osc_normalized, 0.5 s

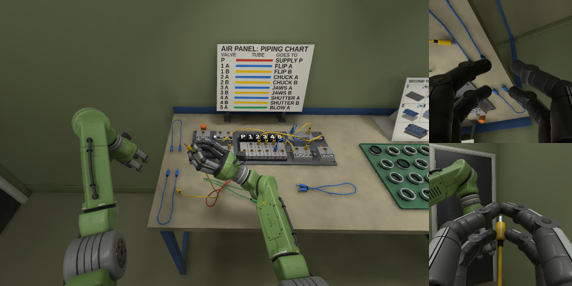R 553 60 270, 31 86 41, 94 -35 1, 0, tips 18 -6 147, 18 6 148, -18 12 147, -18 -12 146. L 584 278 160, 28 -13 -95, 42 91 0, 21, tips 18 19 147, 18 -18 147, -18 -19 147, -18 18 147. Base. Head 0 46. Camera 114 1 743, 70 0 -72, 0 -100 0

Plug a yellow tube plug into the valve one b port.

[-0.025, -0.032, 0.276, 0.224, -0.101, 0.023, 1.00, 0.000, 0.000, 0.000, 0.000, 0.000, 0.000, 0.000, 0.000, 0.000, 0.000, 0.000, 0.000, 0.000, 0.000, 0.000, 0.000, 0.000, 0.000, 0.66, 0.000, 0.000, 0.000, 0.000, 0.000, 0.000, 0.000, 0.000, 0.000, 0.000, 0.000, 0.000, 0.000, 0.000, 0.000, 0.000, 0.000]
